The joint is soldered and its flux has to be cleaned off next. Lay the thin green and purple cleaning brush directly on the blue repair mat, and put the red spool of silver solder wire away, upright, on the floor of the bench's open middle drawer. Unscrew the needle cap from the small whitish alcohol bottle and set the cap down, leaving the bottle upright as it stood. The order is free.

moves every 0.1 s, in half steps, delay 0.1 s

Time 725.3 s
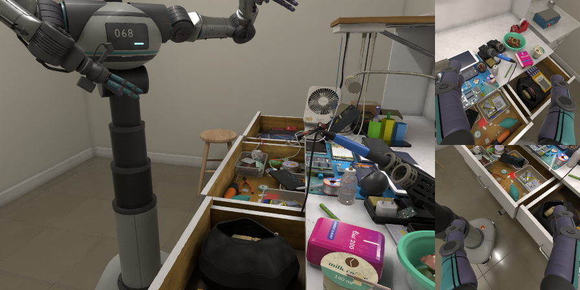C519 R450528421564562546565489425083t500450596i508549597m492549597e379467406 L541478461546550427419491442083t500550596i508451597m492451597e522489537

hold
R500502500 L500502500
R500508500e500508500 L500508500e500508500
R500516500e500516500 L500516500e500516500
R500522500e500524500 L500522500e500524500
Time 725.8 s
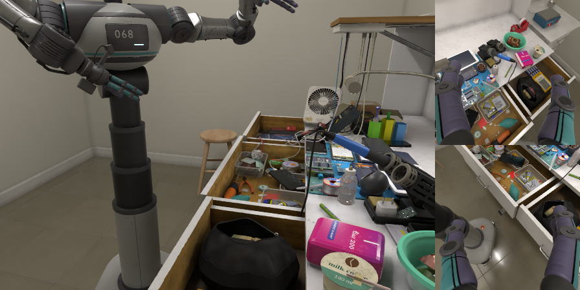C519 R450530421564562546565489425083t500450596i508549597m492549597e379468406 L541479461546550427419491442083t500550596i508451597m492451597e522490537

R500530500e500530500 L500530500e500532500
R498538500e500538500 L498538500e500538500
R498544500e500544500 L498544500e498542502
R500550500e502548498 L500550500e498548502
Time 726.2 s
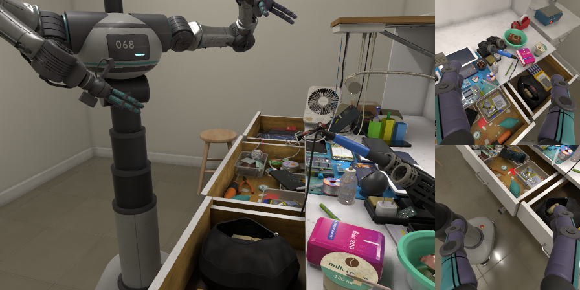C519 R450539421564562546565490425083t500450596i508549597m492549597e379477406 L541488461546550427419491442083t500550596i508451597m492451597e522499537

R500548500e502546498 L500548500e498546502
R500542500e500542500 L500540500e500540502
R500542500e500542500 L500540502e500542500
R500542500e500542500 L500542500e500544500
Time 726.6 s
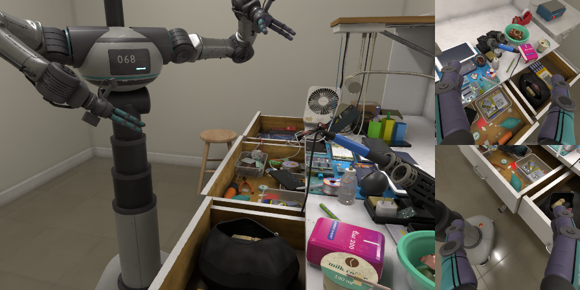C519 R450548420564562546565489425083t500450596i508549597m492549597e379485406 L541497461546550427419491442083t500550596i508451597m492451597e522507538

R500540502e500542500 L500542500e500542500
R500538502e498540500 L500538500e500540500
R500540500e500540500 L498538500e500540500
R500538500e500538500 L498540500e500540500
